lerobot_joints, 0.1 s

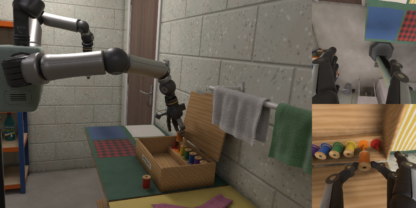R joints 102 23 -112 64 -63 4 43, 752 -205 143, 35 0 -94, 0 100 0, 27, tips 0 -22 145, 23 79 144, 0 23 146, -23 89 140. L joints 6 136 5 121 -72 44 -142, 374 423 342, 0 0 -100, 0 -100 0, 126, tips 0 76 145, 23 -74 147, 0 -74 147, -23 -74 147. Torso joints 723. Base. Camera 205 -1332 527, 34 92 -20, 94 -33 6
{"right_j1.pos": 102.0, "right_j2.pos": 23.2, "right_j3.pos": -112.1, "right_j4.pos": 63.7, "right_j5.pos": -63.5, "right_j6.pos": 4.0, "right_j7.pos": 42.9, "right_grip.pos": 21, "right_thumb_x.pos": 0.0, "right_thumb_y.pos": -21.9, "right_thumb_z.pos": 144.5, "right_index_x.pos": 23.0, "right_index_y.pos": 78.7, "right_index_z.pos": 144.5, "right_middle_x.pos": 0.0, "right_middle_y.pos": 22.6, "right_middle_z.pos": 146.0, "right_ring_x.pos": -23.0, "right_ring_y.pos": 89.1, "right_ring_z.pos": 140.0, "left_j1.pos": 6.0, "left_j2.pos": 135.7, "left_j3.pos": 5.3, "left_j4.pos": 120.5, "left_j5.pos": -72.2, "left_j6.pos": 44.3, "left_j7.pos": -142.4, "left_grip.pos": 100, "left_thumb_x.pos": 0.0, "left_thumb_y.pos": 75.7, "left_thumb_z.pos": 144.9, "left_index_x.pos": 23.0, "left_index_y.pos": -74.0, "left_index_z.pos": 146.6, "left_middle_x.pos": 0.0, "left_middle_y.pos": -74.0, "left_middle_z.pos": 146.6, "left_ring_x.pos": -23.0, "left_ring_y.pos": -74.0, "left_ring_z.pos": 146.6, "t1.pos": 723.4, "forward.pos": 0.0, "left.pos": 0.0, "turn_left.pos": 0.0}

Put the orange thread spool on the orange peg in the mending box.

{"right_j1.pos": 101.8, "right_j2.pos": 23.3, "right_j3.pos": -112.2, "right_j4.pos": 63.7, "right_j5.pos": -63.2, "right_j6.pos": 3.8, "right_j7.pos": 42.8, "right_grip.pos": 9, "right_thumb_x.pos": 0.0, "right_thumb_y.pos": -14.3, "right_thumb_z.pos": 142.0, "right_index_x.pos": 23.0, "right_index_y.pos": 78.6, "right_index_z.pos": 144.5, "right_middle_x.pos": 0.0, "right_middle_y.pos": 10.4, "right_middle_z.pos": 142.4, "right_ring_x.pos": -23.0, "right_ring_y.pos": 90.0, "right_ring_z.pos": 139.6, "left_j1.pos": 6.0, "left_j2.pos": 135.7, "left_j3.pos": 5.3, "left_j4.pos": 120.5, "left_j5.pos": -72.2, "left_j6.pos": 44.3, "left_j7.pos": -142.4, "left_grip.pos": 100, "left_thumb_x.pos": 0.0, "left_thumb_y.pos": 75.7, "left_thumb_z.pos": 144.9, "left_index_x.pos": 23.0, "left_index_y.pos": -74.0, "left_index_z.pos": 146.6, "left_middle_x.pos": 0.0, "left_middle_y.pos": -74.0, "left_middle_z.pos": 146.6, "left_ring_x.pos": -23.0, "left_ring_y.pos": -74.0, "left_ring_z.pos": 146.6, "t1.pos": 723.4, "forward.pos": 0.0, "left.pos": -0.2, "turn_left.pos": 0.0}
